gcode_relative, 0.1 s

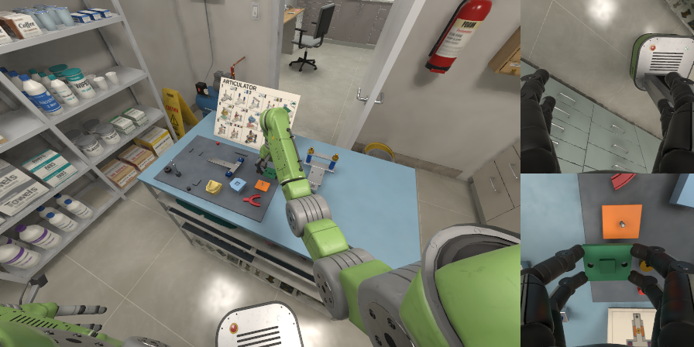R 609 -147 82, 0 0 -100, 55 83 0, 49, tips 19 -32 146, 18 33 146, -18 33 146, -18 -32 146. L 202 462 86, 0 0 -100, 0 -100 0, 126, tips 18 74 147, 18 -74 147, -18 -74 147, -18 74 147. Base. Head -10 50. Camera 108 -13 694, 63 -11 -77, -17 -98 0

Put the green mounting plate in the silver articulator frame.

T1 G91 G1 X1.0 Y-24.4 Z-2.2 A0.0 B0.0 C0.0 S34.4
T2 G91 G1 X-0.1 Y-0.3 Z0.2
